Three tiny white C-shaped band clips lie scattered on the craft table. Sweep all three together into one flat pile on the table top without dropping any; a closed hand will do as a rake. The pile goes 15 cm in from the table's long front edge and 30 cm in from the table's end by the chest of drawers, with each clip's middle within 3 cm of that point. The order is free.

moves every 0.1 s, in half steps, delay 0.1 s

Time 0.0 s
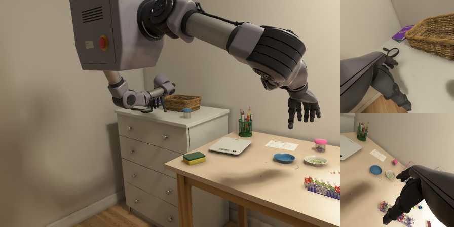C513 R614573486500600500570500571096t515488623i526605624m505606625r484606622l460602603e559509397 L483592667511598514551506414096t515512623i526395624m505394625r484394622l460398603e446557571

hold
B500503506
B501510520
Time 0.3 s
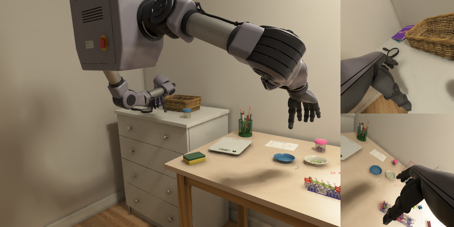C513 R614573487500600500570500572096t515488623i526605624m505606625r484606622l460602603e559509398 L483592667511598514551506414096t515512623i526395624m505394625r484394622l460398603e445557571

B502519539
B502526554
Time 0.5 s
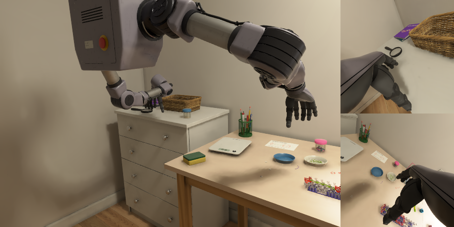C513 R612573497500600500566500575096t515488623i526605624m505606625r484606622l460602603e561509406 L472592670510598514555506417096t515512623i526395624m505394625r484394622l460398603e439557573

B502530563
B502529560
